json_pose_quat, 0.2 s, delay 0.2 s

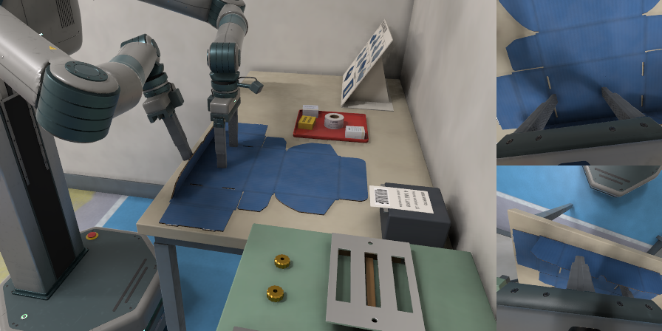R 469 -79 840, 34 0 -94, -15 99 -6, 0. L 543 32 795, 0 0 -100, 0 -100 0, 112. Base. Camera 806 -909 1313, -19 85 -50, 98 21 -1
{"right": {"position": [0.469, -0.079, 0.840], "rotation": [0.170, -0.081, 0.982, -0.015], "gripper": 0.000}, "left": {"position": [0.543, 0.032, 0.795], "rotation": [0.000, -1.000, 0.002, -0.002], "gripper": 0.112}, "base": [0.000, 0.000, 0.000]}

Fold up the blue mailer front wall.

{"right": {"position": [0.485, -0.081, 0.831], "rotation": [0.172, -0.080, 0.982, -0.016]}, "left": {"position": [0.543, 0.033, 0.790], "rotation": [0.003, -1.000, 0.005, 0.000]}}
